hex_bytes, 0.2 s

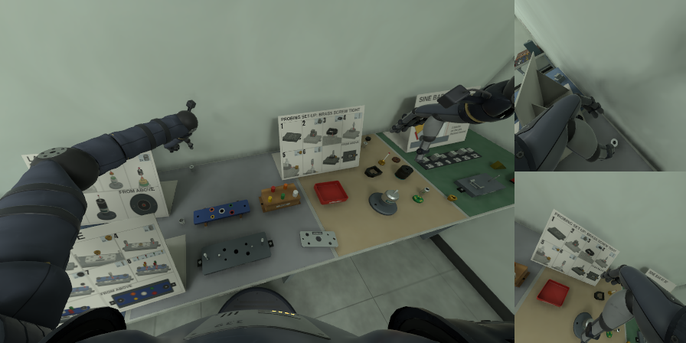R 406 305 360, 0 100 0, 0 0 100, 96, tips 15 -12 123, 21 106 124, 4 106 125, -13 107 122, -28 104 102. L -330 510 574, 3 95 30, 100 0 -10, 59, tips 15 -10 125, 23 -85 126, 6 -83 125, -10 -40 66, -22 -39 60. Base. Head 0 50. Camera 676, 0 77 64, 100 0 0

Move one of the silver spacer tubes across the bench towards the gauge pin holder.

8008008008008008000008008008008008008008008008008008008008008008007777EFA1180080080075E8017E4800800821800800837800800800800800800800800800800800800
